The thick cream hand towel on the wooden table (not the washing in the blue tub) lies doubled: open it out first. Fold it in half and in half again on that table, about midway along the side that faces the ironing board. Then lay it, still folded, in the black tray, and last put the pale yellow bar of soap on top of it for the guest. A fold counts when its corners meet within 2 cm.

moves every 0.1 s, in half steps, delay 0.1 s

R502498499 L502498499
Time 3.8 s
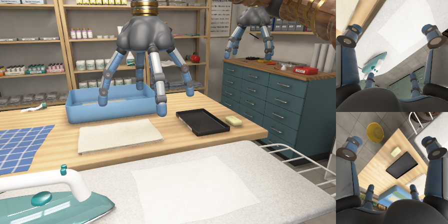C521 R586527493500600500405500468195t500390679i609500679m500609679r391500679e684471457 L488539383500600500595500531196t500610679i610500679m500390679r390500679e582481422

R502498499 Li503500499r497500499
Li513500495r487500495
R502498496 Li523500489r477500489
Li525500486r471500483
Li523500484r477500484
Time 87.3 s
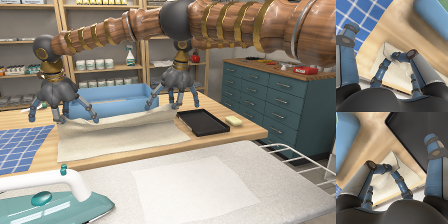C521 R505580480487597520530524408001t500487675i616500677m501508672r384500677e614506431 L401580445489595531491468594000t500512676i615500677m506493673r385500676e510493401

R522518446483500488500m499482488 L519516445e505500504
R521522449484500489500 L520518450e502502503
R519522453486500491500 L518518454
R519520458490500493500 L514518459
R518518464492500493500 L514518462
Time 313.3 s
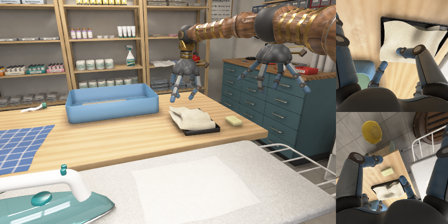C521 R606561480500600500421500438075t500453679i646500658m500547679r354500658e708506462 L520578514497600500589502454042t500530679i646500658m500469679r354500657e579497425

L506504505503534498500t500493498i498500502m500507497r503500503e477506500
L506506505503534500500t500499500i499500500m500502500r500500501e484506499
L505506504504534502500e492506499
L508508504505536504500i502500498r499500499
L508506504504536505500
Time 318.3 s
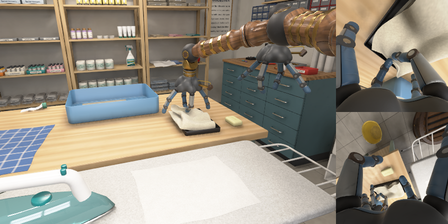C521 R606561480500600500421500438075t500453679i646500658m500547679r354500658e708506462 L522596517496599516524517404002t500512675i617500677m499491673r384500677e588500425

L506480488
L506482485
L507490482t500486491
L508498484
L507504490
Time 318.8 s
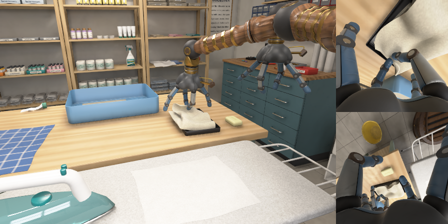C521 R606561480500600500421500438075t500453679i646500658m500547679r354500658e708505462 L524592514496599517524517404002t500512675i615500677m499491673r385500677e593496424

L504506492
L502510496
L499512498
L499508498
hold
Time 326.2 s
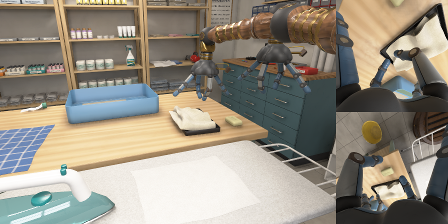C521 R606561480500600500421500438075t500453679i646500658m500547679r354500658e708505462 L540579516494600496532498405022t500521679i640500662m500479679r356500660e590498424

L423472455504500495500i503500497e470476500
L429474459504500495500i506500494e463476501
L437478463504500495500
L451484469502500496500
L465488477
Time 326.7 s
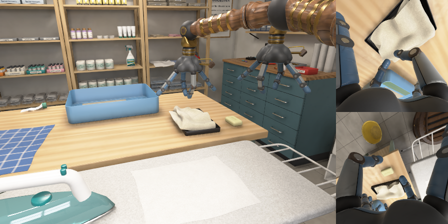C521 R606561480500600500421500438075t500453679i646500658m500547679r354500658e708506462 L521573506499600500531500405022t500521679i640500663m500479679r356500660e587489424

L483492488
L495496494500500500500
L500498497
hold
hold
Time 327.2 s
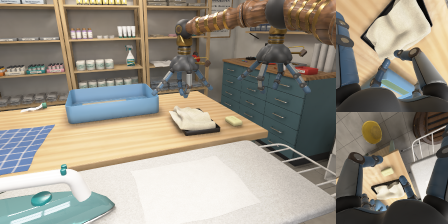C521 R606561480500600500421500438075t500453679i646500658m500547679r354500658e708506462 L518572504500600500531500405022t500521679i640500663m500479679r356500660e585488424

hold
L495510514503500500500t500506500m500494500
L491524532507500502500t500512500m500488500
L488534544510500503500t500512500m500487500
L486536551510500503500e440540503
L486538551511500502500e436542501
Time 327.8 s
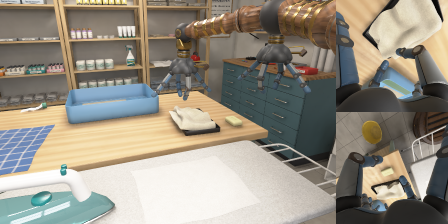C521 R606561480500600500421500438075t500453679i646500658m500547679r354500658e708506462 L516577511498600503531504405041t500531679i640500663m500470678r356500660e580493425

L485532544512500503500
L492530529
L496524515506500501500
L498524504
L499524498
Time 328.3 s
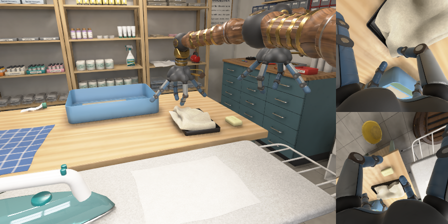C521 R606561480500600500421500438075t500453679i646500658m500547679r354500658e708506462 L513586522496599509531510406048t500534679i640500663m500466679r356500660e570502425

L500528497
L499528496
L499526496
L499522496
L501514494
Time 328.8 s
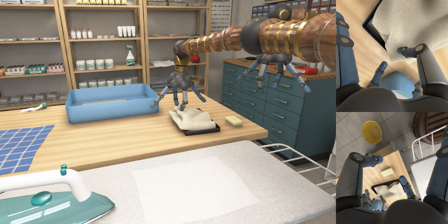C521 R606561480500600500421500438075t500453679i646500658m500547679r354500658e708506462 L513594522496599510531511406048t500534679i640500663m500466679r356500660e568507425

hold
hold
hold
L501498494503500500500t500498500m500502500r498500498
L501498492t500498499i505500495m500504498
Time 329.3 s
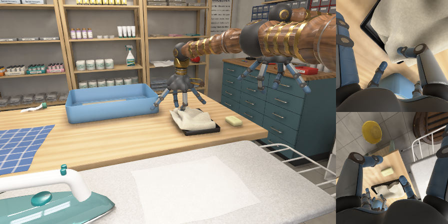C521 R606561480500600500421500438075t500453679i646500658m500547679r354500658e708506462 L513596522496599511531511406048t500533678i640500663m500466679r356500660e568508425

L503498490503500500500t500491496i503500498m500514494r501500500
L503498490504500502500t500497501i506500495m500503501r497500497
L501498492m500500502
L501498492503500500500t500501503m500498504
L501498492504500502500t500497501m500503501
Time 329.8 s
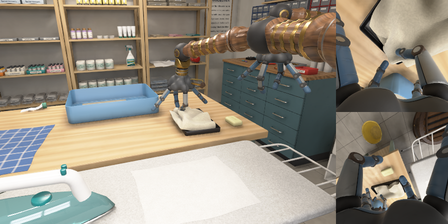C521 R606561480500600500421500438075t500453679i646500658m500547679r354500658e708506462 L514596521496599513531514406037t500528678i645500659m500471678r359500662e574506425

L501498492504500502500t500496500e504498499
L501498492504500502500t500495500m500506500e500494500
L501498492504500502500t500496498i499500500m500507497r497500497e503500500
L503500490504500502500t500489495i497500503m500517492r500500499
L501498492506500501500t500482490i493500506m500527484r503500502
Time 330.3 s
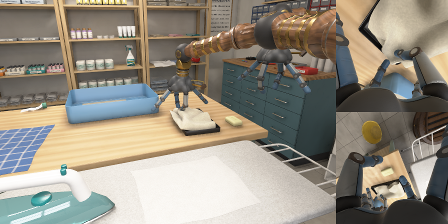C521 R606561480500600500421500438075t500453679i646500658m500547679r354500658e708506462 L514596520494598517531518407024t500521678i645500659m500478678r359500662e579502425

L500498493507500502500t500482489i492500506m500527483r505500504
L501498492507500502500t500488493i492500506m500517489r505500504
L502498493504500502500i492500506m500510494r504500503
Li492500505r503500502
Lt500510506i511500491m500485510r486500489
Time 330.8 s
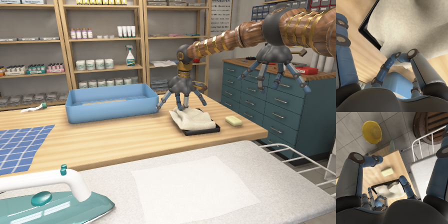C521 R606561480500600500421500438075t500453679i646500658m500547679r354500658e708506462 L515596519493597522531523408000t500510673i634500667m500496669r368500669e585500425

Lt500504505i512500490m500488509
Lt500495500i508500494m500498503r490500492
Lt500492503i505500496m500497504r494500495
Lt500494502m500500503
Lt500498503m500498504r498500498
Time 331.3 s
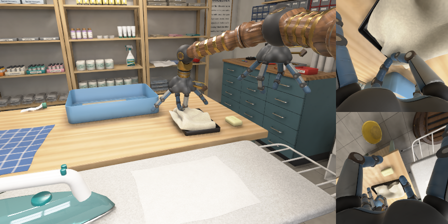C521 R606561480500600500421500438075t500453679i646500658m500547679r354500658e708506462 L514596519493597522531523408000t500508678i644500659m500488677r355500659e585500425

Lt500495501i501500499m500503501
Lt500494501m500505500
Lm500506499
Lm500507499
L498494494m500509500
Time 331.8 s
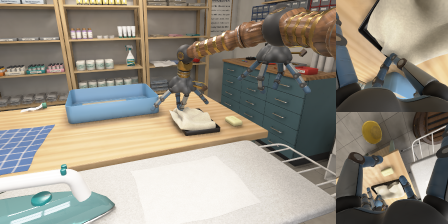C521 R606561480500600500421500438075t500453679i646500658m500547679r354500658e708506462 L514596519493597522531523408000t500504681i646500658m500488681r354500658e585500425

L497488492m500510500
L497484490t500494497m500512497
L496486488t500484492i495500504m500520486r505500504
L497490492t500474485i493500506m500531476r508500506
Lt500470482i492500506m500536471r508500506
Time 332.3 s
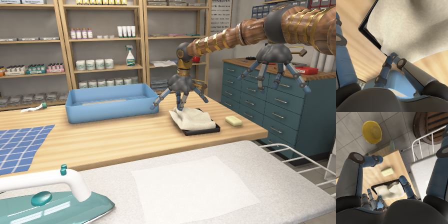C521 R606561480500600500421500438075t500453679i646500658m500547679r354500658e708506462 L514593517493597522531523408000t500506682i644500659m500492682r356500659e586498425

Li492500506m500536472r508500506
Li492500506r508500506
Li492500505r508500505
Lt500501499i492500505m500503497r507500505
Lt500504498i501500500r499500500
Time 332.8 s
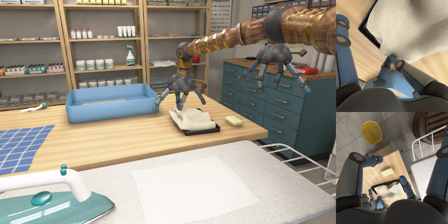C521 R606561480500600500421500438075t500453679i646500658m500547679r354500658e708506462 L514593517493597522531523408000t500503681i631500668m500490682r369500668e586498425

Lt500492494i496500503m500516490r504500503
Lt500479489m500528482
Lt500472485i495500503m500536475r506500504
L500488497t500477487i499500500m500532477r502500501
L499468496t500495494i508500495m500513489r493500496
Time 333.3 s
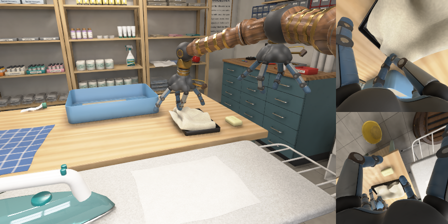C521 R606561480500600500421500438075t500453679i646500658m500547679r354500658e708506462 L514593517493597522531523408000t500503681i627500672m500490681r373500672e586498425

L500454497500498500500t500516499i516500489m500489497r485500489
L502454496500494500500t500526499i517500487m500479499r484500489e490484500
L503466498499486498500i512500490m500479501r487500490
L507482500498476497500t500515500m500485502
L512496499498468497500i503500497r497500497
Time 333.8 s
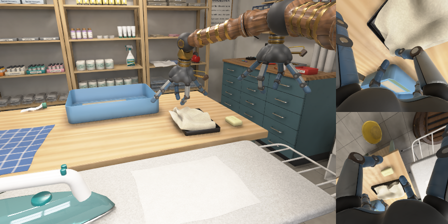C521 R606561480500600500421500438075t500453679i646500658m500547679r354500658e708506462 L515583517492598520541522411038t500529679i642500661m500471679r355500659e587493424

L512500499498466497500m500499500r499500499
L514500499498466494500t500500499r499500499
L513498498498466494500t500499500i503500497r496500497
L513500498498466497500t500499500i503500497m500501500r497500497e485514504
L512500499498466497500i503500497
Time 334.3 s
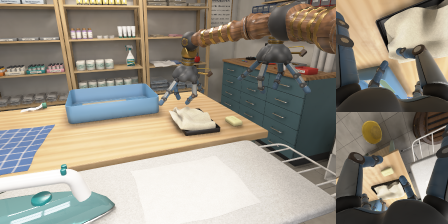C521 R606561480500600500421500438075t500453679i646500658m500547679r354500658e708506462 L518583517490598515567518428040t500530679i640500663m500470679r355500658e589496424

L512498499498466494500t500499500i507500494m500501500
L512500499498466494500
L510500500498466497500
L512500499498466497500
L513500498499466496500
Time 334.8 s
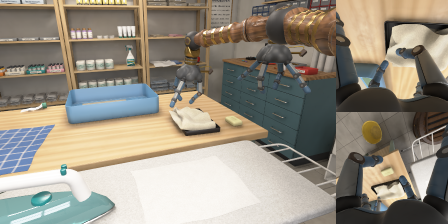C521 R606561480500600500421500438075t500453679i646500658m500547679r354500658e708506462 L522584518490599509588513454038t500528679i645500658m500471679r354500657e587499425

L513498498498466494500
L512498499498466494500e464512502
L509498498499466496500e465510504
L512498499499466496500
L513500498496466495500
